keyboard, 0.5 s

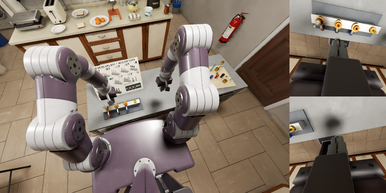R 124 666 414, 0 100 0, 96 0 27, 7. L -225 668 318, 0 100 0, 96 0 26, 7. Base. Camera 1714, 0 89 46, 100 0 0

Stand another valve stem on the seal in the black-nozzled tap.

R> x1 L> a3 f23 w7 x2
